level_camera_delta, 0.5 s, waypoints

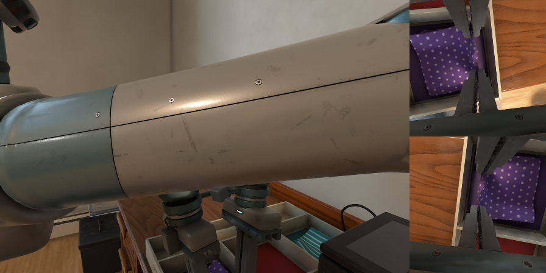R 83 377 405, -7 98 -19, -46 14 88, 4. L 7 377 366, 22 97 -9, 47 -19 -86, 4. Base. Camera 423, 0 18 98, 100 -2 0

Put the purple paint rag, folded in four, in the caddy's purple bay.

R502504497500500500496 L501504497500500500496 B500500500
